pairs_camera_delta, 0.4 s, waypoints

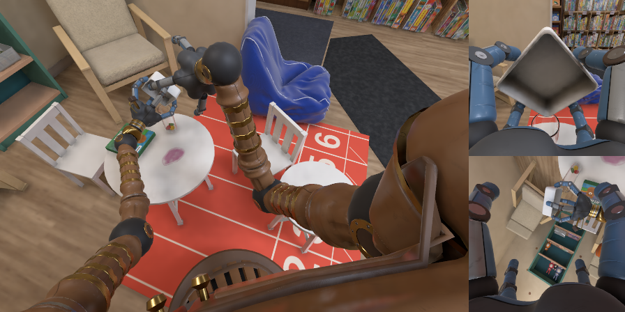R -147 -243 692, -43 -21 88, -87 35 -35, 195, tips 0 -110 179, 109 0 179, 0 109 179, -109 0 179. L -331 -287 987, 34 -85 41, 64 -11 -76, 123, tips 0 72 178, 71 0 178, 0 -71 179, -72 0 178. Camera 1418, 1 -54 -84

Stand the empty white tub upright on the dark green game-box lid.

R: position x=+0 y=+0 z=+0 ring ring_x=+0 ring_y=+0 ring_z=+0 | L: position x=-38 y=+11 z=-21 rotation rx=-21.7 ry=-3.4 rz=+11.6 grip=-15 thumb thumb_x=+0 thumb_y=-28 thumb_z=-5 index index_x=-41 index_y=-1 index_z=-10 middle middle_x=+1 middle_y=+41 middle_z=-10 ring ring_x=+41 ring_y=+3 ring_z=-9
